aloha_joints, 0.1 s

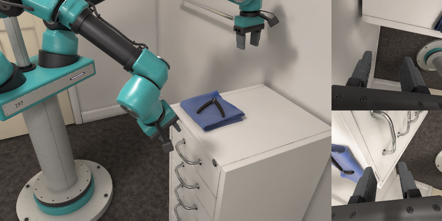R joints -8 59 75 20 39 24, 747 -61 146, 12 55 -83, -48 -69 -53, 40. L joints 3 56 48 -22 71 -32, 817 385 293, 9 2 -100, -57 -82 -7, 50. Camera 1074 -598 624, -45 71 -54, 85 53 0
[0.054, 0.975, 0.839, -0.386, 1.239, -0.567, 0.53, -0.144, 1.029, 1.303, 0.343, 0.678, 0.415, 0.42]

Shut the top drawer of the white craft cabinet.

[0.054, 0.975, 0.839, -0.386, 1.238, -0.566, 0.53, -0.167, 0.947, 1.361, 0.234, 0.735, 0.539, 0.55]
